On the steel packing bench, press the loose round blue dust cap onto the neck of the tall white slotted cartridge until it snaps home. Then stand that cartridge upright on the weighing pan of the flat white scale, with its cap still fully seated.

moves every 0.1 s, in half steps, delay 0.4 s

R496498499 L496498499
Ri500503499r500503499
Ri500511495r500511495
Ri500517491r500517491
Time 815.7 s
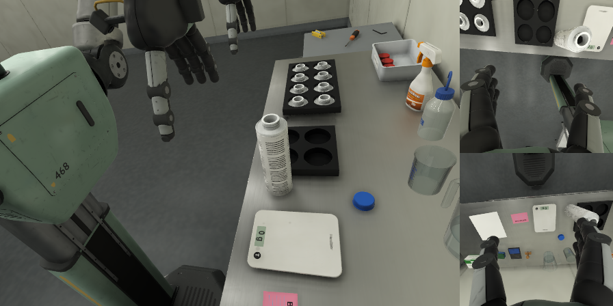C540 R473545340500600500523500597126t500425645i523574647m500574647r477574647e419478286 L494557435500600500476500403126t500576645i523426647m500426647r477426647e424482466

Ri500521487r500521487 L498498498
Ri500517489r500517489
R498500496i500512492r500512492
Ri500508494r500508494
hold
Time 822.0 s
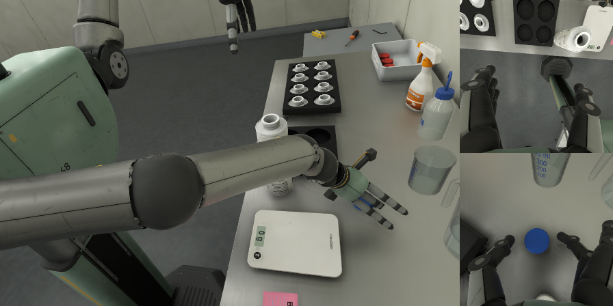C540 R558653369558578524539500408069t500454645i523601630m500541646r477601631e462561311 L494557435500600500477500403126t500576645i523426647m500426647r477426647e424482466

Rt500509499i500503497m500489499r500504497
Rt500523494i500501500m500467488r500499500
Rt500535488i500497502m500452475r500495504
Rt500535488i500495504m500453475r500494505
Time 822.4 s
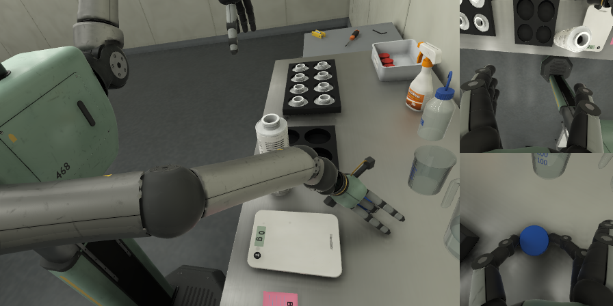C540 R558659369558578524539500408049t500462645i523599632m500528645r477598633e461567312 L494557435500600500477500403126t500576645i523426647m500426647r477426647e424482466

Rt500536487i500494505m500452474r500494505
Ri500493505r500494505
Rr500493505
hold
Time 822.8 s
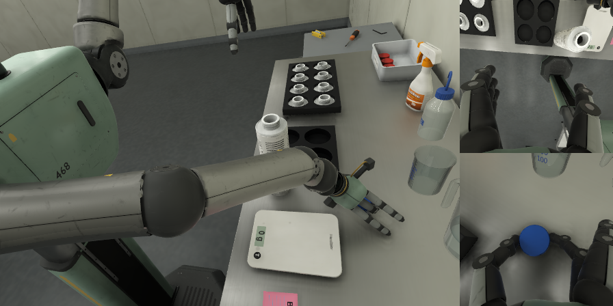C540 R558660369558578524539500408046t500464644i523598633m500528646r477598632e461567312 L494557435500600500476500403126t500576645i523426647m500426647r477426647e424482466

R496490499i500496503
R496480499i500495503r500496503
R496464499i500496502r500496502
R494448499i500500499
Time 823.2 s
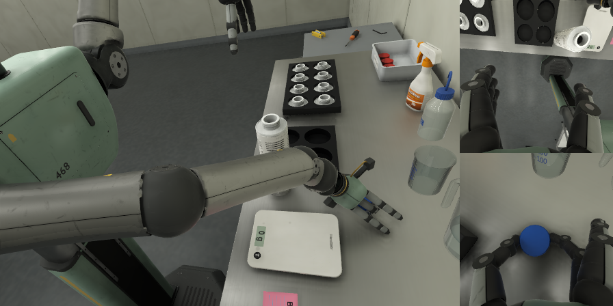C540 R558660369558578524538500408045t500465644i523591639m500528646r477594636e461567312 L494557435500600500477500403126t500576645i523426647m500426647r477426647e424482466

R490426499i500499500
R484412500500496500500i500496502r500496502
R478404503500490500500i500494503r500494503
R474402503500488500500
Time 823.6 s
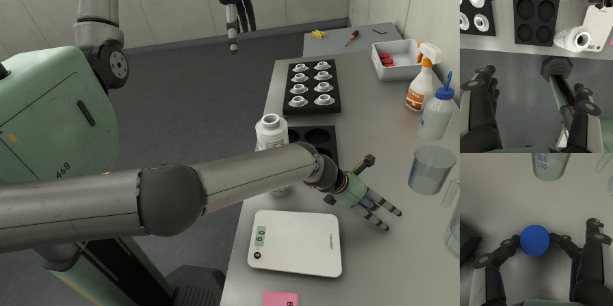C540 R557656370558578524539500408045t500465644i523585642m500528646r477589640e462564311 L494557435500600500477500403126t500576645i523426647m500426647r477426647e424482466

R470400502500486500500
R470402504500486502500i500497501r500496502
R470400504500488502500
R468402506500488500500
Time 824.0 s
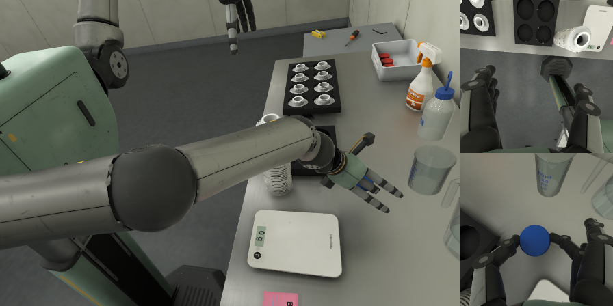C540 R555638370558577526542500409045t500465644i523582643m500528646r477584642e463550303 L494557435500600500477500403126t500576645i523426647m500426647r477426647e424482466

R463400507500486500500
R455406508500486502500
R439420512500486502500
R425436513500486500500
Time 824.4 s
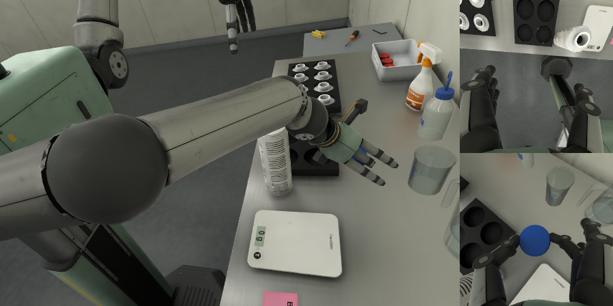C540 R549616371555578532550500414045t500465644i523578645m500528646r477579645e461534296 L494557435500600500476500403126t500576645i523426647m500426647r477426647e424482466

R413456517500486500500
R404474520500488500500
R400490522500488502500
R400498522500490502500
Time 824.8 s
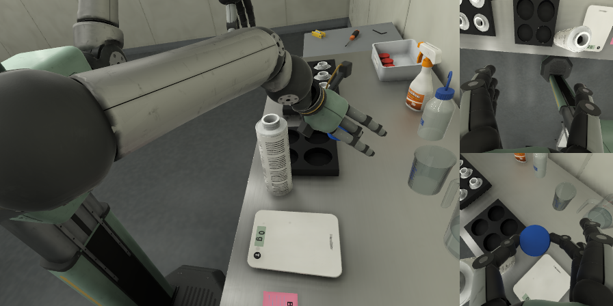C540 R541598373552578536558500418045t500465644i523577645m500528646r477578645e456521290 L494557435500600500476500403126t500576645i523426647m500426647r477426647e424482466

R404500520500490500500
R409500517500490500500
R423498516500492502500
R441500511500494502500
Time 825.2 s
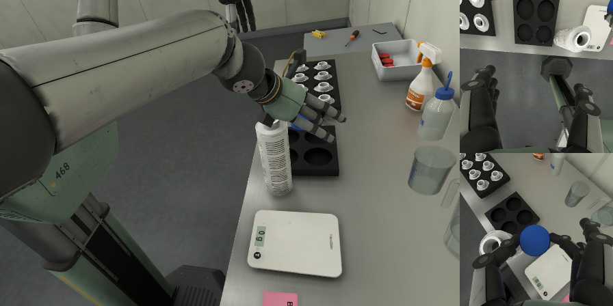C540 R519589379547577542567500425045t500465644i523577645m500528646r477578645e452514284 L494557435500600500476500403126t500576645i523426647m500426647r477426647e424482466

R461500509500496500500
R476500503
R488498499500498500500
R494498499
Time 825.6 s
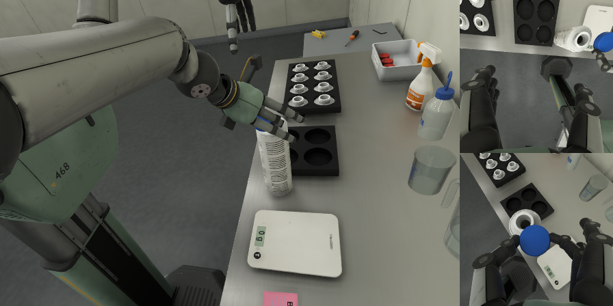C540 R500589383544577545571500430045t500465644i523577645m500528646r477578645e450511281 L494557435500600500476500403126t500576645i523426647m500426647r477426647e424482466

hold
hold
R507500505504500498500
R516502514509500491500
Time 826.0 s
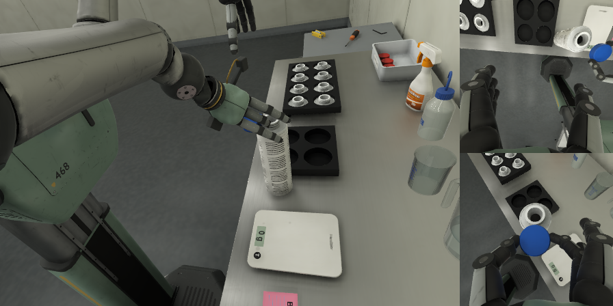C540 R494589385544577546573500431045t500465644i523577645m500528646r477578645e449510282 L494557435500600500476500403126t500576645i523426647m500426647r477426647e424482466

R518504518516500484500
R518506518522500481500
R516510516524500479500
R514512516523498477500
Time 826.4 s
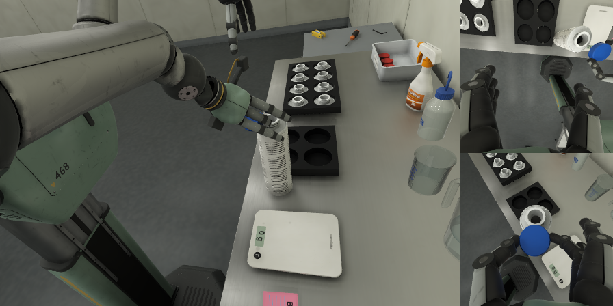C540 R495589386545576548573500432045t500465644i523577645m500528646r477578645e450511282 L494557435500600500477500403126t500576645i523426647m500426647r477426647e424482466

R510512515518498482500
R510512513513500488500
R505510509
R503508506
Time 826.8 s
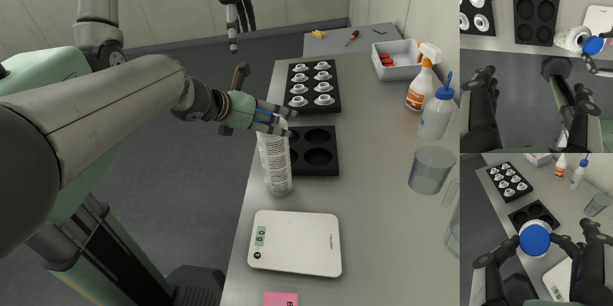C540 R500591390554560558573500432045t500465644i523577645m500528646r477578645e453519278 L494557435500600500477500403126t500576645i523426647m500426647r477426647e424482466

R502506504
R502502504
R502498504
R502496504498500502500
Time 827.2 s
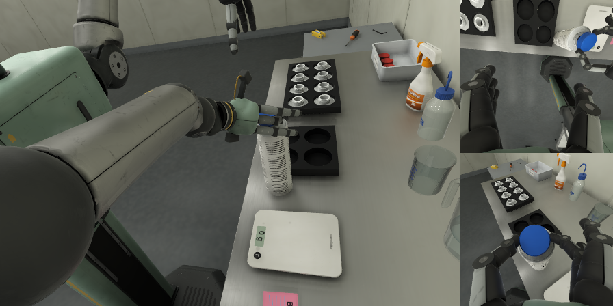C540 R503594393558552562573500432045t500465644i523577645m500528646r477578645e455527276 L494557435500600500476500403126t500576645i523426647m500426647r477426647e424482466

R502496504491500509500
R500498504486500514500
R500496504484502514500
R500496502484502514500
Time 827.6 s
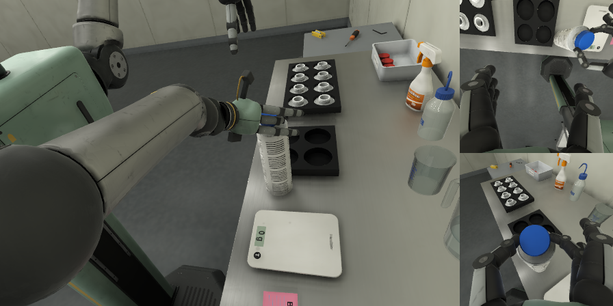C540 R504595394558552562573500432045t500465644i523577645m500528646r477578645e456528278 L494557435500600500477500403126t500576645i523426647m500426647r477426647e424482466

R500498502484500514500
R500498500486500514500
R500498500487500512500
R500500500487500510500
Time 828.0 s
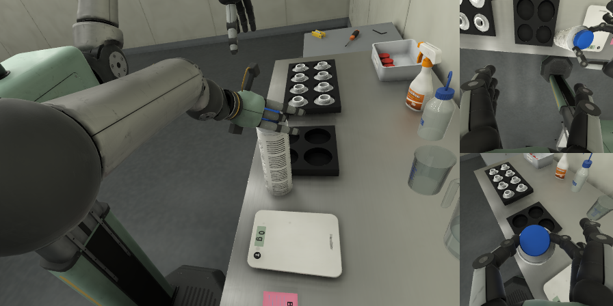C540 R505595395553564556573500432045t500465644i523577645m500528646r477578645e456523283 L494557435500600500477500403126t500576645i523426647m500426647r477426647e424482466

R500500502489500509500
R500498502491500509500
R498498500493500505500
R498500498
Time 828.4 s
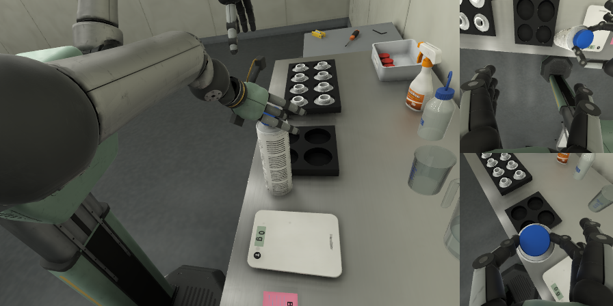C540 R505595396546574549573500432045t500465644i523577645m500528646r477578645e456519290 L494557435500600500477500403126t500576645i523426647m500426647r477426647e424482466

hold
R496502497504500498500
R496504497
R496504497504500498500
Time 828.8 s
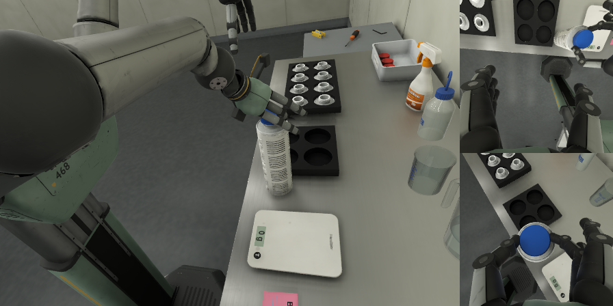C540 R505595396542580544573500432045t500465644i523577645m500528646r477578645e455517295 L494557435500600500477500403126t500576645i523426647m500426647r477426647e424482466

hold
hold
hold
hold
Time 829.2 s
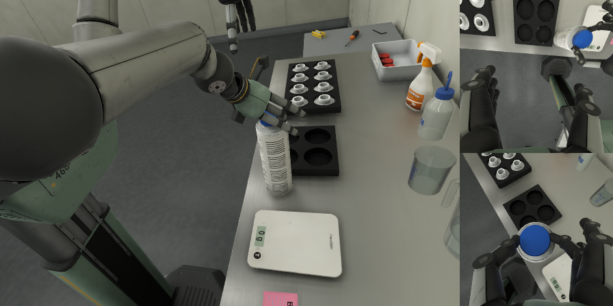C540 R505596396542578545573500432045t500465644i523577645m500528646r477578645e456517294 L494557435500600500476500403126t500576645i523426647m500426647r477426647e424482466

R496504499
R496508497
R498510498
R498510498
R496510499
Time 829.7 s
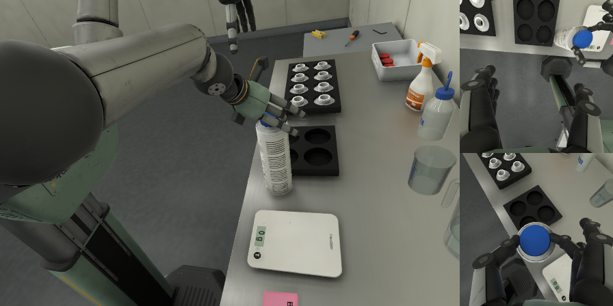C540 R505596396543578546573500432045t500465644i523577645m500528646r477578645e456518293 L494557435500600500477500403126t500576645i523426647m500426647r477426647e424482466

R498510498
R498512498
R498516498
R498520498
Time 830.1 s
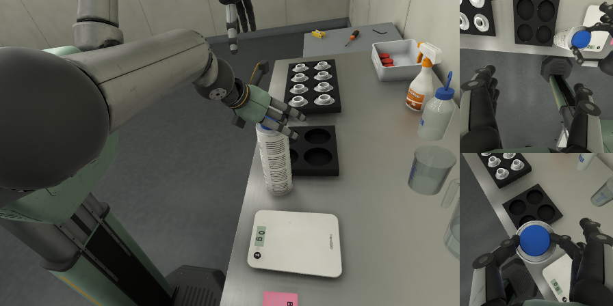C540 R505598396543578546573500432045t500465644i523577645m500528646r477578645e456519293 L494557435500600500476500403126t500576645i523426647m500426647r477426647e424482466

R498524498
hold
hold
R498518498
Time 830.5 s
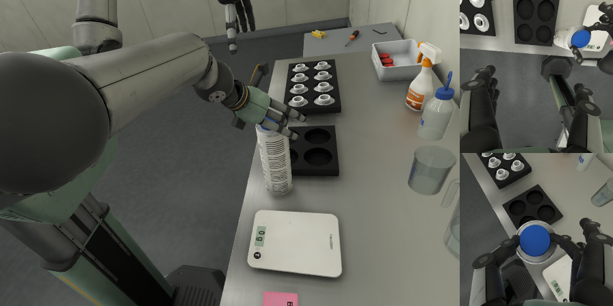C540 R505599396544577547573500432045t500465644i523577645m500528645r477578645e457520293 L493556434500600500476500403126t500576645i523426647m500426647r477426647e424482466

R498512498
R498508498
R498502498
R498498498
R498494498
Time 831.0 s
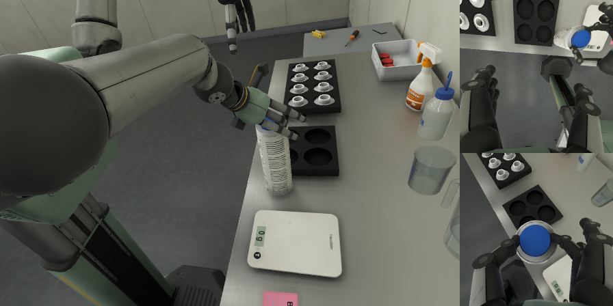C540 R505599395544577547573500432045t500466644i523577645m500528645r477578645e457520293 L493557435500600500476500403126t500576645i523426647m500426647r477426647e424482466

R496492499
hold
hold
hold
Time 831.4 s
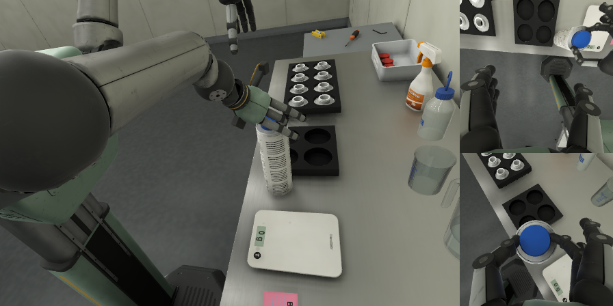C540 R505599396543577546573500432045t500466644i523577645m500528646r477578645e456520293 L494557435500600500477500403126t500576645i523426647m500426647r477426647e424482466

Rt500531491m500454477
Rt500520497m500468490r500499500
Rt500499506i500498501m500496503r500497501
Rt500475505i500497501m500528505r500497501
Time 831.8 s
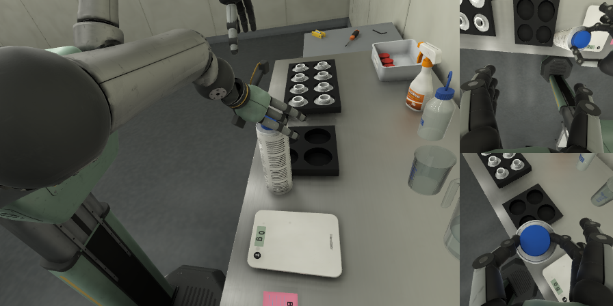C540 R505598396543578546573500432045t500466644i523577645m500528646r477578645e456519293 L494557435500600500477500403126t500576645i523426647m500426647r477426647e424482466

Rt500463500m500535502r500497501
R498500496i500498501m500536499
Rt500479496m500525495
Rt500490497m500515496
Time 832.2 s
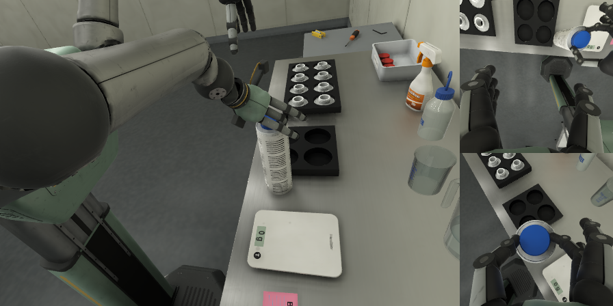C540 R505598396543578546573500432047t500464646i523577645m500528647r477577646e456519293 L494557435500600500476500403126t500576645i523426647m500426647r477426647e424482466

Rt500493498
R496500499t500498498i500497500m500501498r500497500
R496508499t500503499i500495500m500496499r500494500
R496518500t500505499i500493500m500494500r500493500
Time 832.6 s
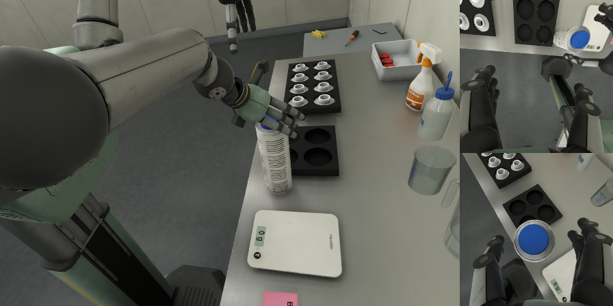C540 R505598396543578546573500432117t500431647i523575646m500566649r477574646e456519293 L494557435500600500476500403126t500576645i523426647m500426647r477426647e424482466

R494528501t500507500i500492500m500495500r500492500
R494536503t500509500i500491500m500494500
R496538502t500509500i500490500m500492500r500493500
R496536502t500508500i500490500m500490500r500495500
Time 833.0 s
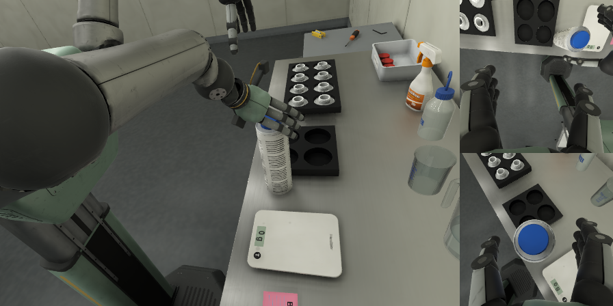C540 R505599396543578546573500432125t500428645i523571647m500571647r477571647e456519293 L494557435500600500477500403126t500576645i523426647m500426647r477426647e424482466

R494528501t500507500i500489500m500489500r500493500
R494518501t500506500i500489500m500489500r500491500
Rt500506499i500489500m500489500r500489500
R498500498t500506499i500489500m500489500r500488500
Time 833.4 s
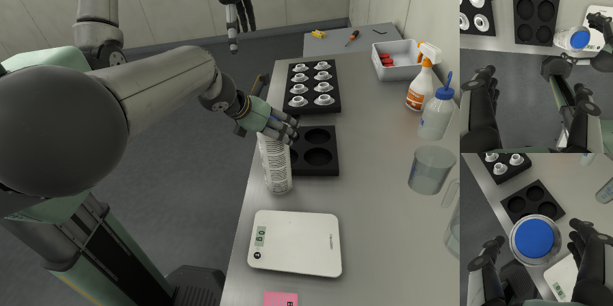C540 R504605396543578546573500432111t500436645i523562647m500564647r477563647e458524295 L494557435500600500477500403126t500576645i523426647m500426647r477426647e424482466

Rt500507499i500488500m500488500r500488500
Rt500508500i500495500m500502500r500488500
Rt500506500i500495500r500495500
Rt500499500i500499500m500499500r500501500
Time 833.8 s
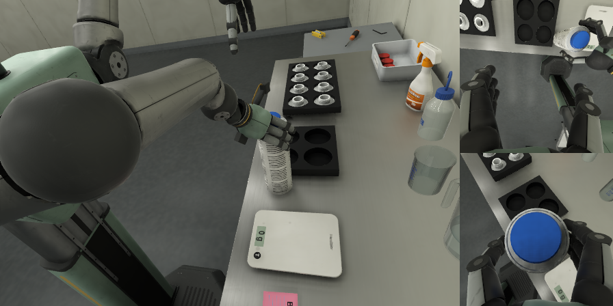C540 R504611397543578546573500432090t500443646i523549647m500551647r477554647e459527295 L494557435500600500477500403126t500576645i523426647m500426647r477426647e424482466

Rt500513500i500491499m500489499r500493499
Rt500528497i500484497m500481498r500485498
R498494498t500538493i500479496m500479497r500479497
R498486498
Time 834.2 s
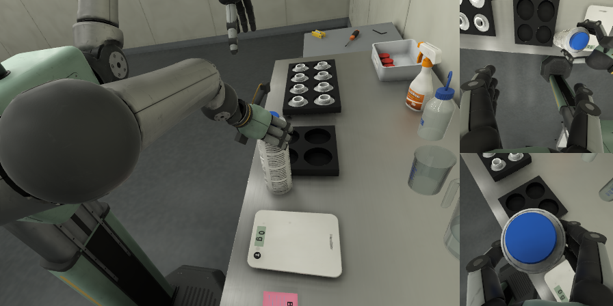C540 R504611397543578546573500432080t500449645i523540647m500547647r477542647e459527295 L494557435500600500476500403126t500576645i523426647m500426647r477426647e424482466

R498476498t500539492i500478496m500477497r500478497
R496470499
R496464499
R496460499
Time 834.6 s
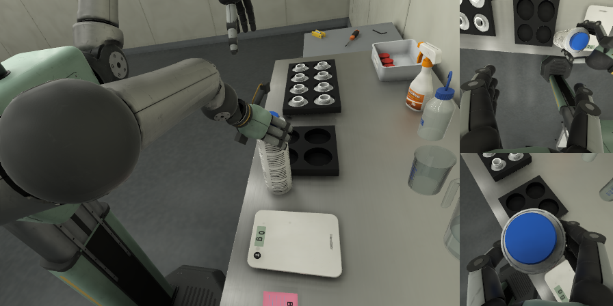C540 R504611397543578546573500432075t500450645i523538647m500543646r477541646e459526295 L494557435500600500477500403126t500576645i523426647m500426647r477426647e424482466

R496466499
R496474499
hold
hold
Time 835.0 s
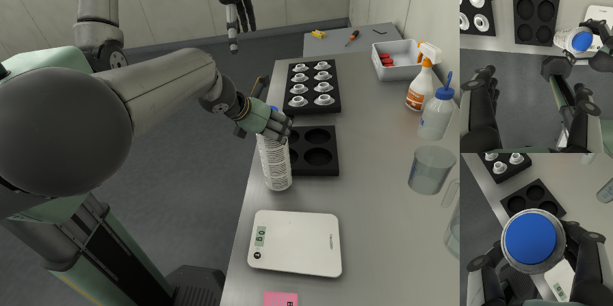C540 R504606397543578546573500432075t500451645i523538647m500543646r477541646e458523295 L494557435500600500477500403126t500576645i523426647m500426647r477426647e424482466

R498496496
R497494488500502500500
R497494478500504500500
R501494462500508500500
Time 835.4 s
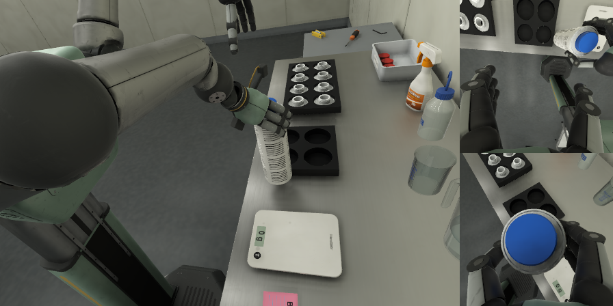C540 R504601397543578546573500432075t500451645i523538647m500543646r477541646e457521294 L494557435500600500477500403126t500576645i523426647m500426647r477426647e424482466

R503492443500512500500
R505490423500516500500
R507490408500518500500
R508488400500520500500e476488436
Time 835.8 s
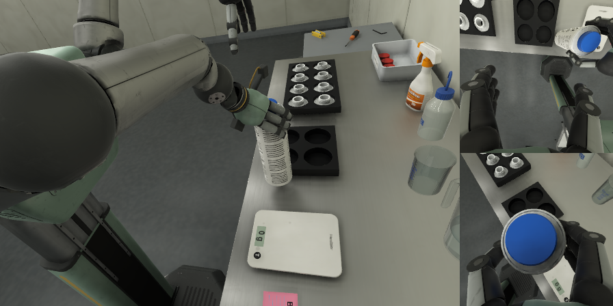C540 R504601396543578545572500431075t500451645i523538647m500543646r477541646e457520293 L494557435500600500477500403126t500576645i523426647m500426647r477426647e424482466

R507488396498520500500e472486437
R508490398498520500500e472492439
R507490408500520500500e473496445
R505494429500518500500e479498462
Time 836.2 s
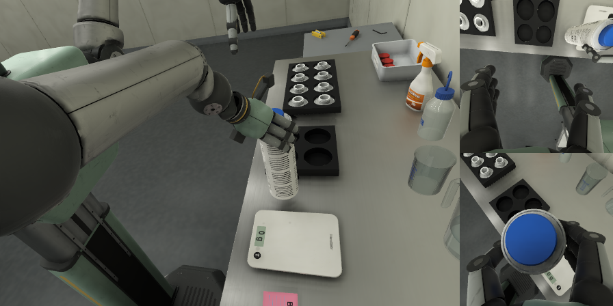C540 R506599379548578540564500423075t500451645i523538647m500543646r477541647e454519281 L494557435500600500477500403126t500576645i523426647m500426647r477426647e424482466

R501500445498516502500e487498477
R501504460498512500500
R500508468500506500500
R499518472
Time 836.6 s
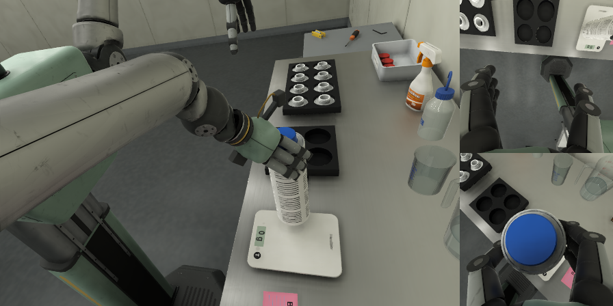C540 R508598357554578532551500414075t500451645i523538647m500543646r477541647e447517267 L494557435500600500476500403126t500576645i523426647m500426647r477426647e424482466

R501526474
R500526484
R497520492
R496514499
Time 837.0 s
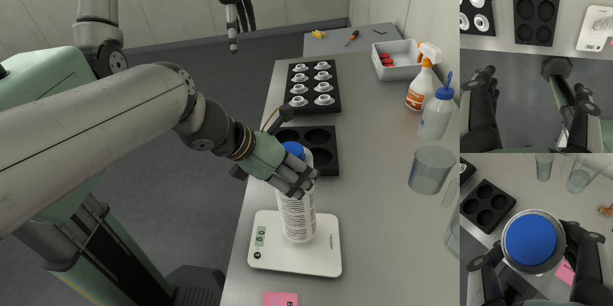C540 R509599348556579527544500410075t500451645i523538647m500543646r477541647e445517263 L494557435500600500477500403126t500576645i523426647m500426647r477426647e424482466

R496510499
hold
hold
hold
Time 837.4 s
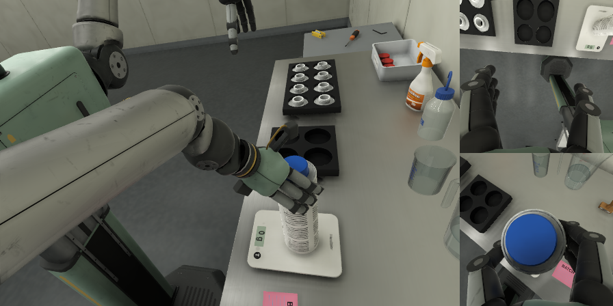C540 R510605344556579527543500410075t500451645i523538647m500543646r477541647e445521260 L494557434500600500476500403126t500576645i523426647m500426647r477426647e424482466

R498500498t500520499i500489499m500489500r500489499
R498498500t500501500i500499500m500500501r500500501
Rt500499500i500501500m500501500r500501500
R496498499
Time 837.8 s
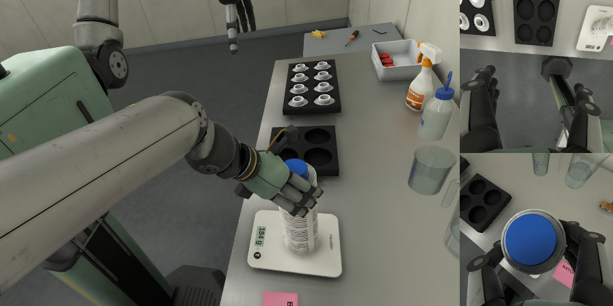C540 R510607344556579527543500410075t500451645i523538647m500543646r477541647e445522260 L494557435500600500477500403126t500576645i523426647m500426647r477426647e424482466

Rt500499500m500500499r500500499
R496496499i500501500m500501500r500501500
R496492499t500496500i500505500m500505500r500505500
R494482497t500492500i500513499m500508500r500511500
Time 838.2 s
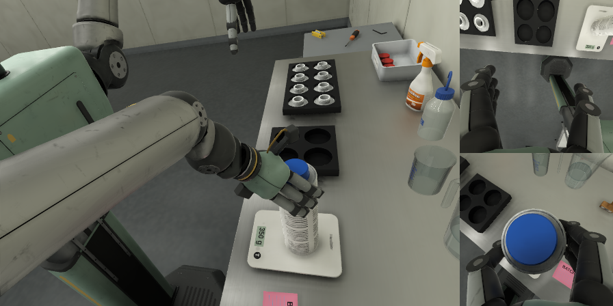C540 R510607344556579527543500410077t500450645i523539647m500545647r477542647e445522260 L494557435500600500476500403126t500576645i523426647m500426647r477426647e424482466

R491468495t500490500i500520499m500510500r500513500
R487454496t500489500i500520499m500511500r500513500
R487442496t500489500m500511500r500511500
R487434494i500506500m500508500r500508500e475460495
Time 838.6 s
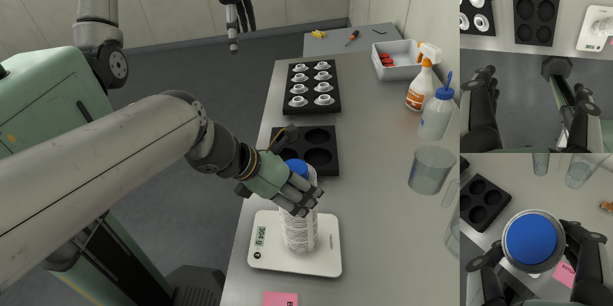C540 R510606344556579527543500410081t500448645i523541647m500547647r477544647e445522260 L494557435500600500476500403126t500576645i523426647m500426647r477426647e424482466

R487426494t500497500m500505500
R487424494
R489434495t500501500
R492446497t500501500
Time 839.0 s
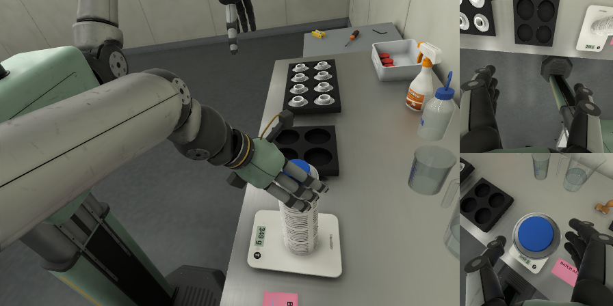C540 R508597343556579527543500410105t500436645i523563646m500559647r477559647e442517258 L494557435500600500476500403126t500576645i523426647m500426647r477426647e424482466

R494464497
R496478497
hold
R498496498
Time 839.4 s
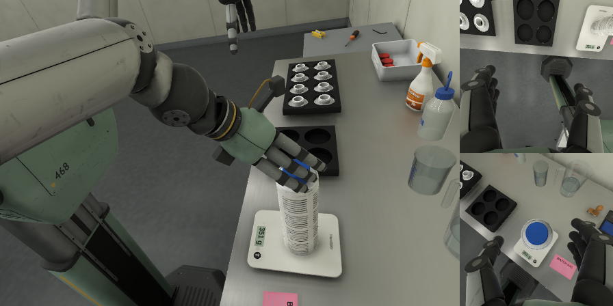C540 R506583342556579527543500410113t500433645i523564646m500564647r477564647e436508257 L494557435500600500477500403126t500576645i523426647m500426647r477426647e424482466

hold
hold
R496498499
hold
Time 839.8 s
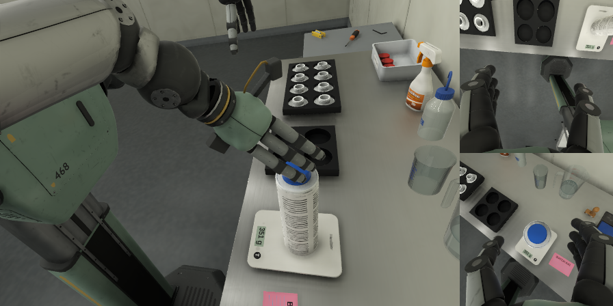C540 R506576342556579527543500410112t500434645i523564646m500564647r477564647e434506257 L494557435500600500476500403126t500576645i523426647m500426647r477426647e424482466

hold
hold
hold
hold
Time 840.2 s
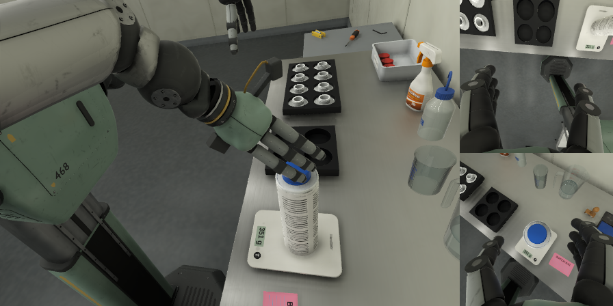C540 R506576342556579527543500410112t500434645i523564646m500564647r477564647e434506257 L494557435500600500476500403126t500576645i523426647m500426647r477426647e424482466

hold
hold
hold
hold
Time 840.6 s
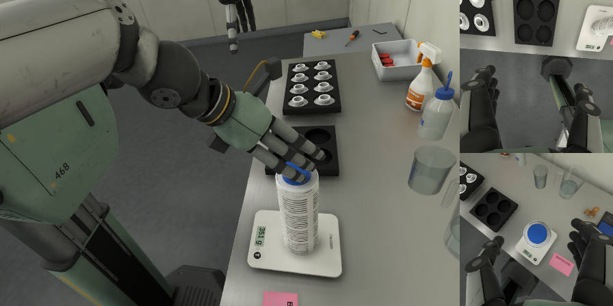C540 R506576342556579527543500410112t500434645i523564646m500564647r477564647e434506257 L494557435500600500476500403126t500576645i523426647m500426647r477426647e424482466

done
